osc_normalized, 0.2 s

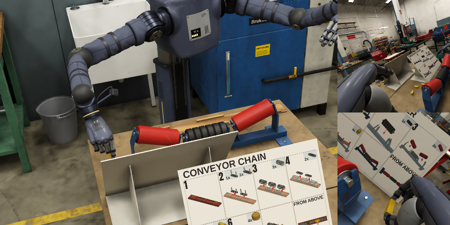R 447 -664 119, 1 11 -99, 98 -19 -1, 16, tips 16 24 124, 15 65 126, 6 45 63, -10 42 56, -22 42 51. L 655 161 336, -9 -62 -78, -50 71 -50, 96, tips 15 12 123, 21 -106 124, 4 -106 125, -13 -107 122, -28 -104 102. Camera 1650 -1205 1079, -71 47 -53, 59 81 -7

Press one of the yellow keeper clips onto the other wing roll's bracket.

[-0.025, 0.005, 0.050, -0.030, -0.001, -0.017, 0.98, 0.000, 0.000, 0.000, 0.000, 0.000, 0.000, 0.000, 0.000, 0.000, 0.000, 0.000, 0.000, 0.000, 0.000, 0.000, 0.000, 0.000, 0.000, 0.000, 0.000, 0.000, -1.00, 0.000, 0.000, 0.000, 0.000, 0.000, 0.000, 0.000, 0.000, 0.000, 0.000, 0.000, 0.000, 0.000, 0.000, 0.000]
